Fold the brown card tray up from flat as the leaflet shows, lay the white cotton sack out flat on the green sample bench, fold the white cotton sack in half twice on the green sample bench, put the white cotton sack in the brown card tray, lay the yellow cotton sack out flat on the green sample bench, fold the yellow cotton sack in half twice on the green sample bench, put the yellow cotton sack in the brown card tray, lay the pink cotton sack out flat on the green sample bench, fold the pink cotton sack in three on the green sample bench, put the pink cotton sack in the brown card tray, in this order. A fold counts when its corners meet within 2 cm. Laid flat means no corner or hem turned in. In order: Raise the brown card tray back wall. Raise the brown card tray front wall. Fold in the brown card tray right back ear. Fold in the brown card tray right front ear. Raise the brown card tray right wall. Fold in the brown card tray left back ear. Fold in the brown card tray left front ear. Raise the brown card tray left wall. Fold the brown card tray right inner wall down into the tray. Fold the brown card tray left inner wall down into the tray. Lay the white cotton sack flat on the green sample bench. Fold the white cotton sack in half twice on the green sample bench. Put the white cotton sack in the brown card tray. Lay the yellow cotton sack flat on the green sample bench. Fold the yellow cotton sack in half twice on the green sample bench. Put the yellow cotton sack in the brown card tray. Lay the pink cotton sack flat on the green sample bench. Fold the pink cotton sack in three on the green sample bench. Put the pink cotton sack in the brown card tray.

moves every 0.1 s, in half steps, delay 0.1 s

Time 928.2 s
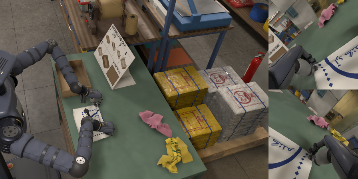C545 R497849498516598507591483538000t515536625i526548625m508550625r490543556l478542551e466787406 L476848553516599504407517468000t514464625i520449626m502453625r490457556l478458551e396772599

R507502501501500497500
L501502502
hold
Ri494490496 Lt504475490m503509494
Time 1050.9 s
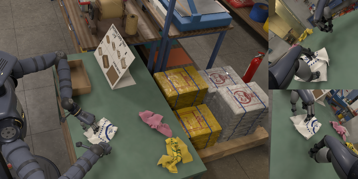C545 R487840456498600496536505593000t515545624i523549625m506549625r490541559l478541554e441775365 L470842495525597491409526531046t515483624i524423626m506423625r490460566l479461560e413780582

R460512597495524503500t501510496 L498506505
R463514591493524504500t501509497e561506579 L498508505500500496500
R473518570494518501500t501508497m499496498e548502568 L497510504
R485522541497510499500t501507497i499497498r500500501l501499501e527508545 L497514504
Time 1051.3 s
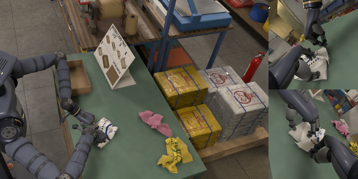C545 R479843476495599491551510585000t515544624i524549625m507550625r490541559l478541554e455777380 L469843496527596491409529531046t515483624i524423626m506423625r490460566l479461560e411782583

R494524519500504500500 L500516500
R498524505t501509497 L501516497
R500522500t502511496i498496498m500496497 L499516498
R502520499i498497498r500500499l500500499 L500514500
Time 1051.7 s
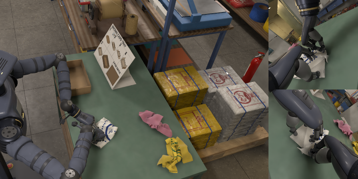C545 R477849480495599490554511584000t515544624i524548625m506549625r490541560l479540555e459779386 L469847496527596491409529531046t515483624i524423626m506423625r490460566l479461560e411784583

R502512499t502510497m500496498 L500508500
R501506497t503521491i497490496m499488495r500501498l500501498 L498504501
R501506488r500501498
R502506481m499488494r500501498l500501498
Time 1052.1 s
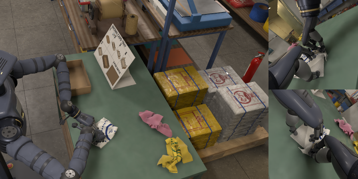C545 R478850480495599491553510584000t515545624i523548625m506548625r490542559l478541553e458780386 L469848497528596491410529531044t515482624i524423626m506423625r490460566l479461560e411786583

R503508476r500501498 Lt500502501
R504508473r500501498 Lt499503501
R504508473l500501499
R507506474 Lt499504500
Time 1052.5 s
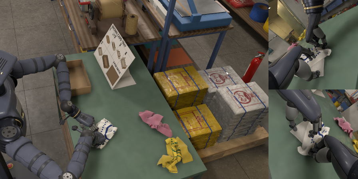C545 R478851475495599491553510584000t514546623i523548625m504547625r490543556l478541552e456780383 L469848497528596491410529531044t515482625i524423626m506423625r490460566l479461560e411786583

R509504473
R509504473 Lt499505500
R508506471
R508504471
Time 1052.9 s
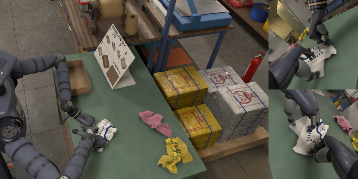C545 R480851470495599491553510584000t514546623i523548625m504547625r490543556l478542551e453779378 L469848497528596491410529531045t515483624i524423626m506423625r490460566l479461560e411786583

R506498472
R503486476 Lt500504500
R499470480
R492458484 L500504500t500504500
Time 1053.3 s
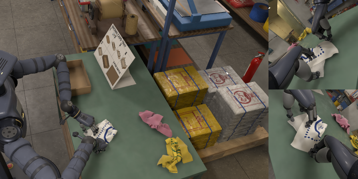C545 R481849464495599491553511584000t514546623i523548625m504547625r490543556l478542551e450778374 L469848496527596491410529531046t515484624i524423626m506423625r490460566l479461560e411786583

R491458487
R493468490
R497482495t502505498i499498499m502500498r500500501l501499501
Rr500499502l501499502
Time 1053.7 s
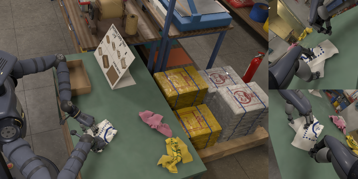C545 R479841462495599491553511584000t514546623i523548625m504547625r490543556l478542551e447776370 L469848496527596491410529531046t515484624i524423626m506423625r490460566l479461560e411786583

R500500500t502506498m501498499r500499503l501498503 Lt500503501
Rt502512495i498495497m500494497
hold
Rt501509496i499496498m500496497
Rt501509497m499496498 Lt501503500
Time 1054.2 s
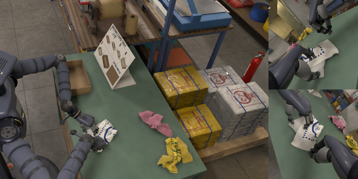C545 R479841462495599490553511584000t515544624i523549625m507549625r490542559l478540554e446775370 L469848496527596491410529531046t515484625i524423626m506423625r490460566l479461560e411786583

Rt501511496m499495498
R500500500t502512496i499495498
Rt501509497i499497499m500496498
Rt501505498i499499499m500498498r500500501
Rt501503499i499500500m500499499r500499502l500500502
Rt501507498i499497499m499497498r500499502
Rt502513495m499494497r500500501l501500501
R498498501502494499500t501508497i499498499m500498498l501500500 L500498500
R496496502506484499500t500490501i501511501m501512501r500500502l501500501 L500486500
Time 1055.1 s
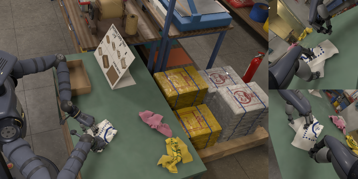C545 R479841462495599490553511584000t515545624i524549625m506550625r490541561l478540556e446775370 L469848496527596491410529531046t515484624i524423626m506423625r490460566l479461560e411786583

R494492505512472496500t500473502i501525501m501526502l500499503 L501470506e498472510
R490490507515460495500t500471502i500528500m500528501l500499504e490494489 L498458514500500500500t500499500
R488492511512452496500t500477500i499519499r500500502l500500502 L498460535500500504500t500498500
R488496515506448499500i499509499r500500502l500500501 L499466559502500508500
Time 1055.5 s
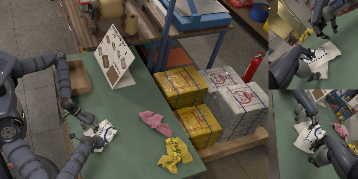C545 R478840463498600497536503593032t515524626i525571627m507572627r490541563l479539558e444775368 L469843498527596491409529531048t515486625i524423626m506423625r490460566l479461560e411781585

R488500520503446501500 L501472576502500508500e460450545
R488500520500446500500r500499501 L501476580502500508500
R487500518500446500500r500499501 L501476580503500510500
R486500516500448500500 L498476580503500510500
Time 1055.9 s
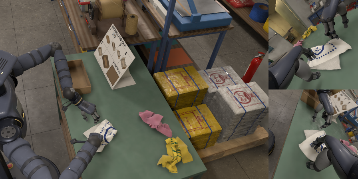C545 R475839467499600500497500600051t515514625i524580626m506580626r490541565l478539559e448775372 L469836513522597492408523531047t516485625i524423626m506423625r490460566l479461560e402771594

R489500517500448500500 L500474579503500510500e454446528
R489502517500446500500 L499476577503500510500e457448522
R487504518502446499500 L501480560e467460515
R486508521502448499500 L500490536502500504500e481476507
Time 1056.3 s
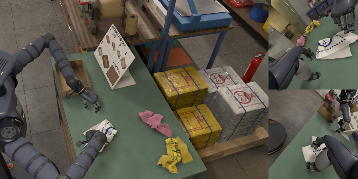C545 R473839470500600499458500591052t515513625i524580626m506580626r490540566l478539559e454777379 L469831530515599494407516532047t516485625i524423626m506423625r490460566l479461560e392760601

R486514521502448499500 L498496514
R487514518502448499500 L500498504
R487516518504448498500
R485518519504450498500
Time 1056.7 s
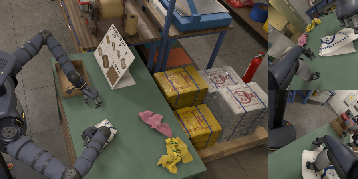C545 R470841475500600501426499567052t515513625i524580626m506580626r490540566l478539559e460780389 L469830535513599495406514532047t516485625i524423626m506423625r490460566l479461560e389757602

R488522515501462497500
R495530507499478498500e511510530
R497534504e505506513
R498528501500498500500
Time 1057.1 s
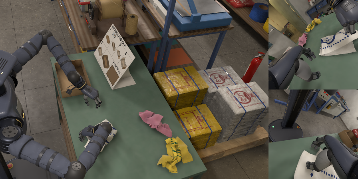C545 R467847478501600503410500543052t515513625i524580626m506580626r490540566l478539559e464783398 L469829535513599495406514532047t516485625i524423626m506423625r490460566l479461560e389757602

R499516498
R500506500
hold
hold
